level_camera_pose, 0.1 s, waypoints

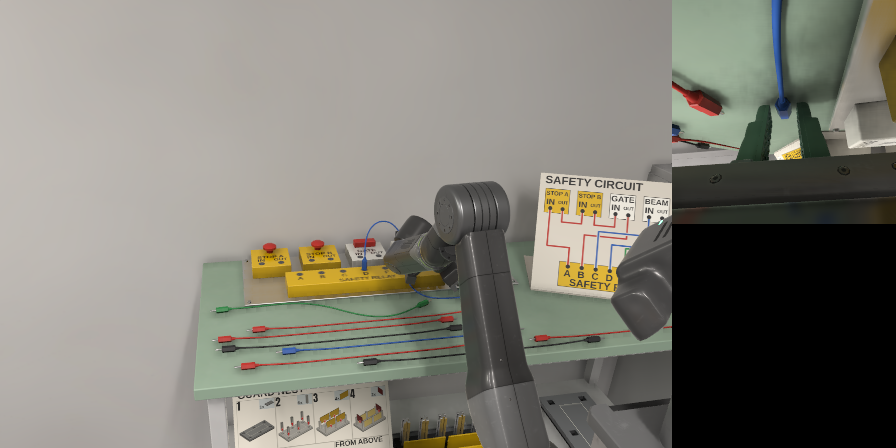R 354 717 1185, 71 71 4, -6 1 100, 23. Base. Camera 1575, 1 41 91, 100 -2 0
R588679546571571504494501600023 B500500500

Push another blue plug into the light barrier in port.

R588679546571571504494500600000
